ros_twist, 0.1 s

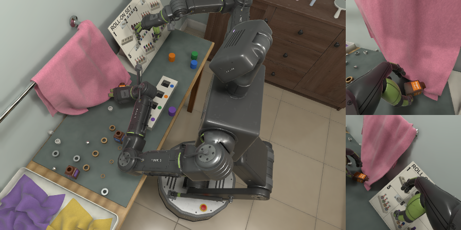R 433 -353 999, 17 3 -99, 97 17 17, 60, tips 15 9 124, 24 84 125, 7 85 125, -10 40 66, -21 39 60. L 489 -117 858, 27 -51 -81, -88 -47 0, 60, tips 15 -9 124, 24 -84 126, 7 -85 125, -10 -40 66, -21 -39 60. Base. Camera 141 491 1836, 7 -49 -87, -97 -25 6

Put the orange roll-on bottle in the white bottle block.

right_twist: {linear: {x: 0.000, y: 0.000, z: 0.000}, angular: {x: 0.00, y: 0.00, z: 0.00}}
right_gripper: {position: 0.060}
right_thumb: {thumb_x: 0.000, thumb_y: 0.000, thumb_z: 0.000}
right_index: {index_x: 0.000, index_y: 0.000, index_z: 0.000}
right_middle: {middle_x: 0.000, middle_y: 0.000, middle_z: 0.000}
right_ring: {ring_x: 0.000, ring_y: 0.000, ring_z: 0.000}
right_little: {little_x: 0.000, little_y: 0.000, little_z: 0.000}
left_twist: {linear: {x: 0.004, y: -0.010, z: -0.020}, angular: {x: 0.00, y: 0.00, z: 0.00}}
left_gripper: {position: 0.061}
left_thumb: {thumb_x: 0.000, thumb_y: 0.000, thumb_z: 0.000}
left_index: {index_x: 0.000, index_y: 0.000, index_z: 0.000}
left_middle: {middle_x: 0.000, middle_y: 0.000, middle_z: 0.000}
left_ring: {ring_x: 0.000, ring_y: 0.000, ring_z: 0.000}
left_little: {little_x: 0.000, little_y: 0.000, little_z: 0.000}
cmd_vel: {linear: {x: 0.000, y: 0.000}, angular: {z: 0.00}}
